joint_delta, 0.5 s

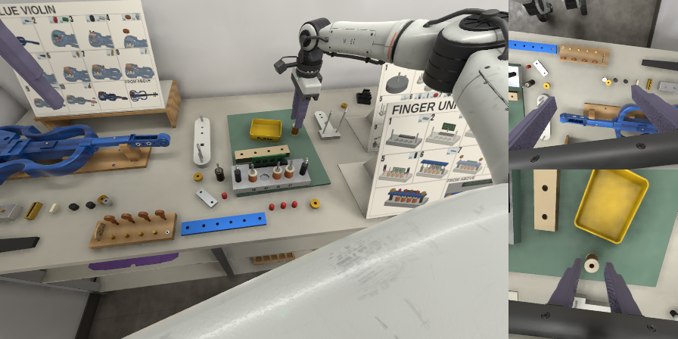R joints 94 39 -109 56 -78 78 -61, 592 -369 69, 0 0 -100, 97 -25 0, 39. L joints 112 37 -81 81 -75 115 -131, 483 219 346, 0 0 -100, 0 100 0, 128. Torso joints 399. Base. Head -22 53. Camera 139 -28 510, 56 -22 -80, -37 -93 0

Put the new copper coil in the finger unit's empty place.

R469499498496493469499510 B500500500
